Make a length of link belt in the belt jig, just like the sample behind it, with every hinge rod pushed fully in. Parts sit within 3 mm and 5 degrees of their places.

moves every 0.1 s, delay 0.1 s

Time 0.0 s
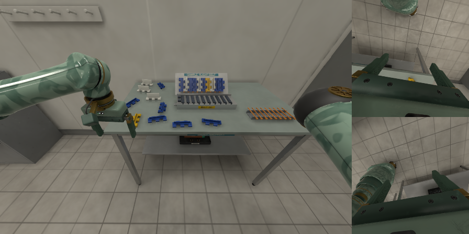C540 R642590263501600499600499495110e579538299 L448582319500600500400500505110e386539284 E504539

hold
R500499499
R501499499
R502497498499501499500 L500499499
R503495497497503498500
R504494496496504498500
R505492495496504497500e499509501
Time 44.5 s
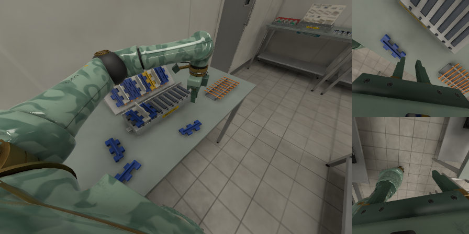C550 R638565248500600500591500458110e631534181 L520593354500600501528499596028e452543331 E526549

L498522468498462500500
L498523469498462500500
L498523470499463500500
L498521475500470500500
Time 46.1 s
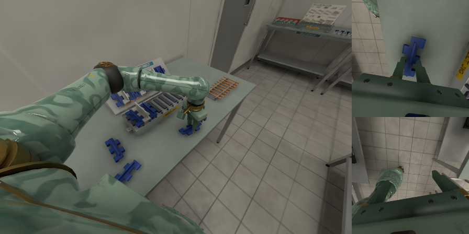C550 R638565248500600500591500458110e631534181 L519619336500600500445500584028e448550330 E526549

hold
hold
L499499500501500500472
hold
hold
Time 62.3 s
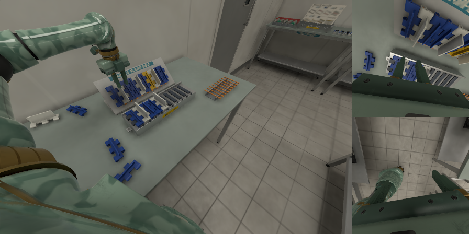C550 R638565248500600500591500458110e631534181 L433582368501600500559499581028e392531308 E526549

L440497498500495501500
L440501499500495501500
L441507499500494501500
L442512499500494501500
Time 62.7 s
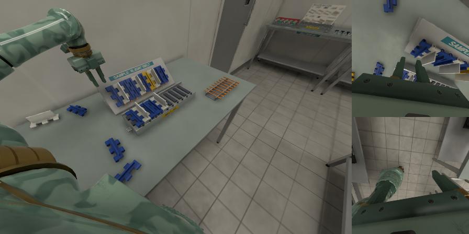C550 R638565248500600500591500458110e631534181 L411580367501600500553499585028e384535299 E526549

L446520499500494501500
L448528498500495501500
L450532499500495501500
L452534499500495500500
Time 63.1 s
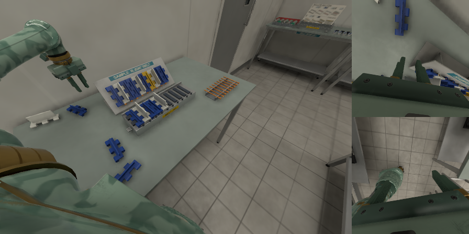C550 R638565248500600500591500458110e631534181 L384589366501600500545500589028e380539294 E526549

L455534499501496500500
L459532499501496501500
L468527499
L478520500500498501500
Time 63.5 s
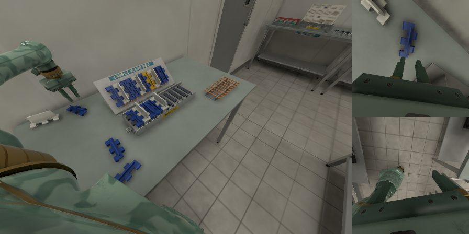C550 R638565248500600500591500458110e631534181 L364604365501600500539500592028e381540295 E526549

L489511500
L496503500501499501500
hold
hold
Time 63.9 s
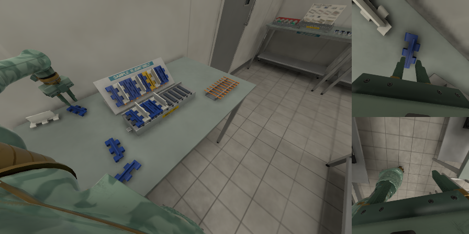C550 R638565248500600500591500458110e631534181 L358609364501600500537500593028e382541298 E526549

L499507500
L498515500
L498518499
L499518499
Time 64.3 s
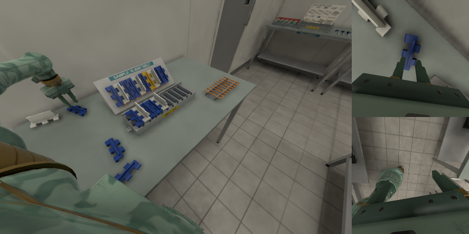C550 R638565248500600500591500458110e631534181 L358612365500600500537500593028e383542298 E526549

L499516499
L499514499
L500508500
hold
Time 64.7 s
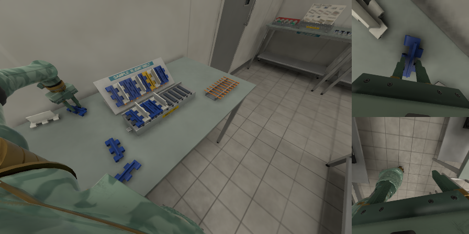C550 R638565248500600500591500458110e631534181 L357620364500600500537500593028e384544300 E526549

hold
hold
L500500499500500500472
hold
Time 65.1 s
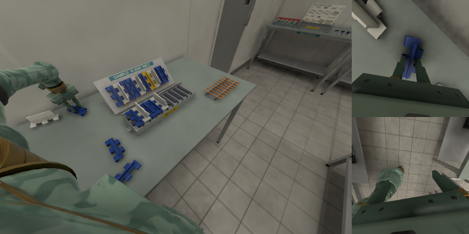C550 R638565248500600500591500458110e631534181 L357620364500600500537500593028e385544301 E526549

hold
L499499500
hold
hold
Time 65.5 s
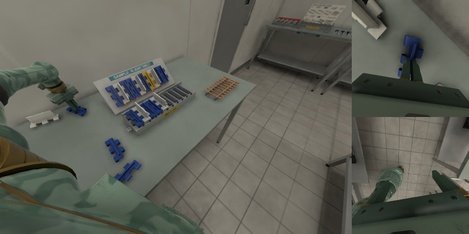C550 R638565248500600500591500458110e631534181 L357620364500600500537500593004e385544301 E526549

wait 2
L500488500
L501474500
L504462500
L509453499500501500500
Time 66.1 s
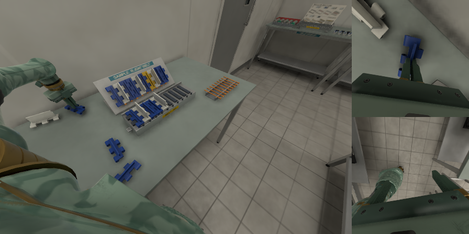C550 R638565248500600500591500458110e631534181 L358615364500600501537500593004e383542299 E526549

L517449500500502500500
L524447501499502500500
L527449501499503500500
L530450502499503500500
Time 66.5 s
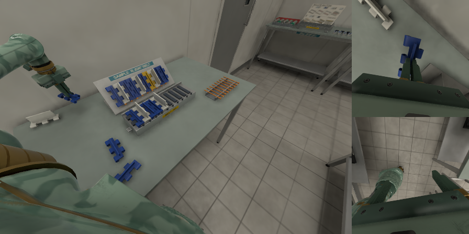C550 R638565248500600500591500458110e631534181 L365594365500600501539499592004e380539294 E526549

L537456502499503500500
L545462503499504500500
L551473503499505499500
L555482504499506499500
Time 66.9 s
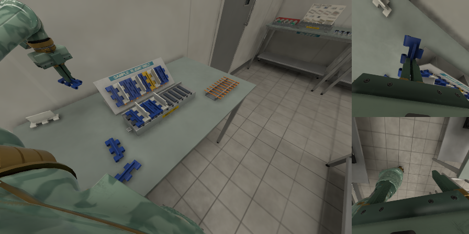C550 R638565248500600500591500458110e631534181 L380574366499600501544500590004e381536296 E526549

Re500501500 L558490504499506500500e511490513
L560496504500505499500e513489514
L561499504500505499500
L560501504499506499500
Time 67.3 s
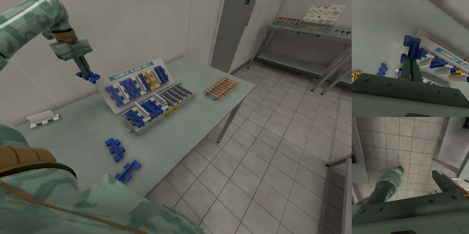C550 R638565249500600500591500458110e632535181 L405569369499600501551500586004e386533302 E526549

L560503504499506499500
L560504504500506499500
L559507503500506499500
L558510503500505499500
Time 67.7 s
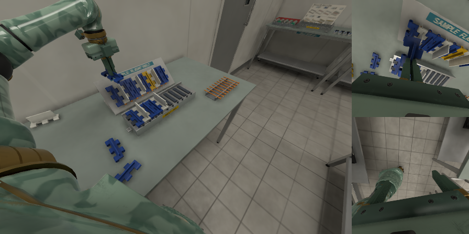C550 R638565248500600500591500458110e631535181 L428570371500600500557500582004e395529311 E526549

L557514504500505500500e531495521
L557517504500505500500e534497520
L556520504500505499500e535503519
L554524503500505499500e537505518
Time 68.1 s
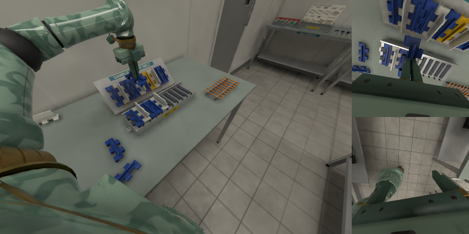C550 R638565248500600500591500458110e631535181 L456576374499600500564501577004e409527320 E526549

L550529503501505499500e535509515
L546534503501505499500
L535537502500503499500
L522536501500502499500
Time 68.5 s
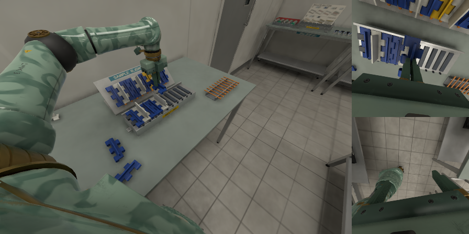C550 R638565249500600500591500458110e631535181 L477589376499600500570500572004e424532328 E526549

L510531501
L503525500
L500515499
hold
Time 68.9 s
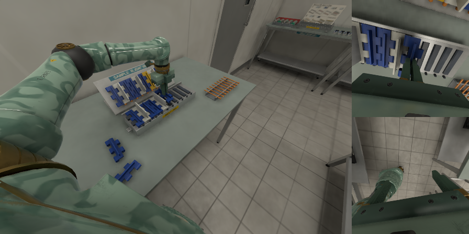C550 R638565249500600500591500458110e631535181 L483602377500600500571500570004e430539329 E526549

hold
L500499500
hold
L500500500
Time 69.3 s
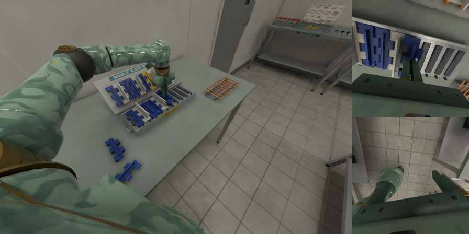C550 R638565249500600500591500458110e631535181 L483604377500600500571500570004e430539329 E526549

L499503500
L499505500
L500506500
L500505499
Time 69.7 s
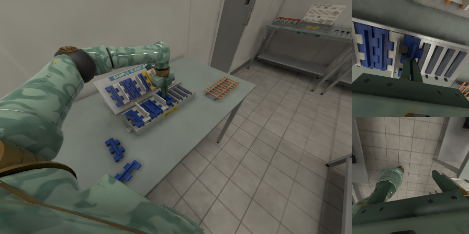C550 R638565249500600500591500458110e631535181 L483605377500600500571500570004e430540329 E526549

L500503499
L499500499500499500500
L500499500
L500499500
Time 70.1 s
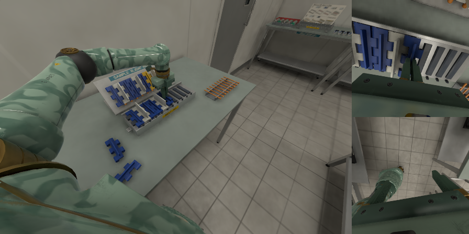C550 R638565249500600500591500458110e631535181 L483606377500600500570500571004e430541329 E526549

L500501499
L499506499
L500510500500501500500
L500507500
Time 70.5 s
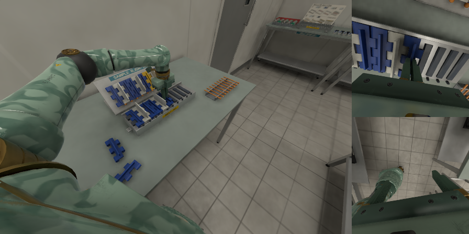C550 R638565249500600500591500458110e631535181 L483608377500600500571500571004e430542329 E526549

hold
hold
L500500500500500500524
hold
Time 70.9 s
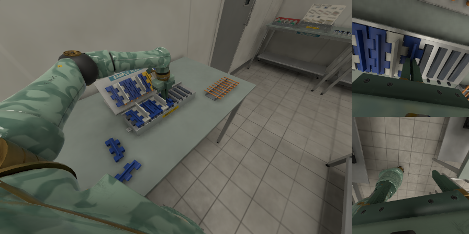C550 R638565249500600500591500458110e631535181 L483610377500600500571500570004e430543329 E526549

hold
hold
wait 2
L499488499
L498476499
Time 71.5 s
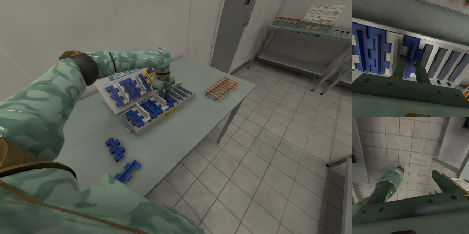C550 R638565248500600500591500458110e631535181 L483609377500600500571500570028e431543329 E526549

L490465498500497500500
L480460496500495500500
L466463494500492500500
L454470492500488500500e460484485
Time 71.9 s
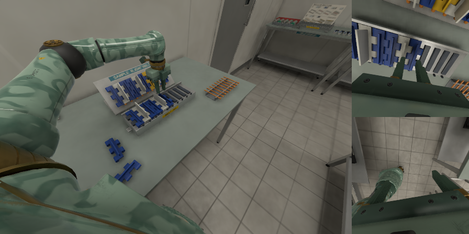C550 R638565249500600500591500458110e631535181 L477594376500600501567500574028e425536328 E526549

L447477491499486500500e456487480
L445482491499486500500
L443484491499486500500
L444487490499486500500
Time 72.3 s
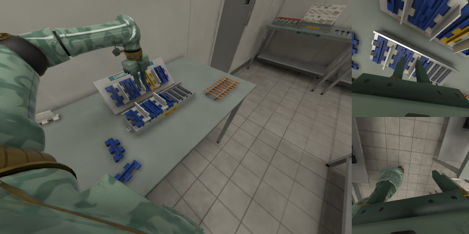C550 R638565248500600500591500458110e631535181 L454584372501600501550499586028e407531320 E526549

L443488490499485501500
L443488491499485501500
L443491491500486501500
L443494490500486500500
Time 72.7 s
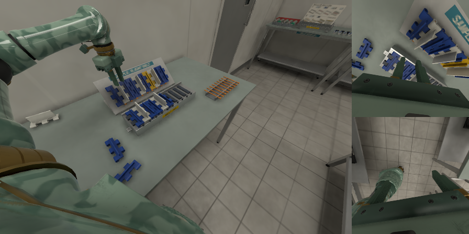C550 R638565248500600500591500458110e631535181 L430579367500600501530499595028e392532308 E526549

L442499490499485500500
L441503491499485501500
L441508491500485501500
L444511491500486500500
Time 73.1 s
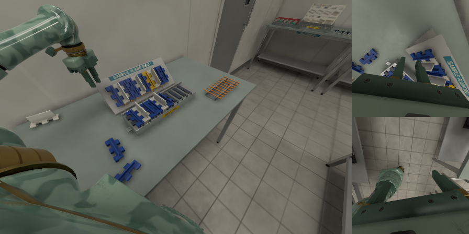C550 R638565248500600500591500458110e631535181 L405579363500600501509499600028e382537297 E526549

L443513490500485500500
L444514491500486501500
L444515491500486501500
L444515491500486501500
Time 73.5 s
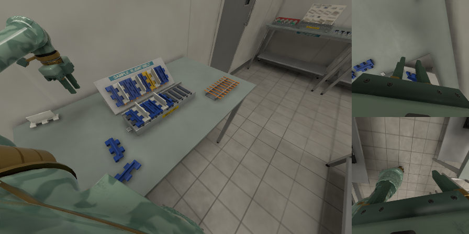C550 R638565248500600500591500458110e632535181 L380585358500600501487500599028e376541287 E526549

L445515491500486500500e497506492
Re500498499 L445515491500485500500e499506497
L445515492500485501500
L445515492500486501500
